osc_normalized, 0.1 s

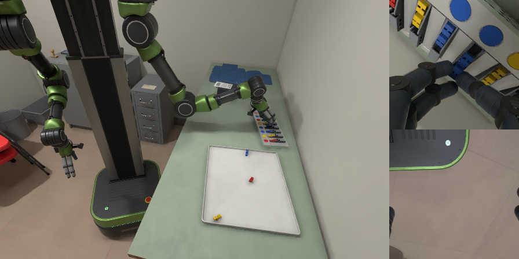R 117 -214 652, 15 3 -99, 98 9 15, 126, tips 0 -75 146, 12 74 147, -12 74 147. L 242 825 877, 38 54 -75, -87 -5 -48, 0, tips 0 10 145, 12 -10 147, -12 -2 145. Base. Camera 960 204 1476, -76 22 -62, 25 97 3

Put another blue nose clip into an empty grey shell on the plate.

[-0.002, 0.000, 0.000, 0.000, 0.000, 0.000, -1.00, 0.000, 0.000, 0.000, 0.000, 0.000, 0.000, 0.000, 0.000, 0.000, -0.004, 0.000, -0.020, -0.006, -0.008, 0.001, 1.00, 0.000, 0.000, 0.000, 0.000, 0.000, 0.000, 0.000, 0.000, 0.000, 0.000, 0.000, 0.000]
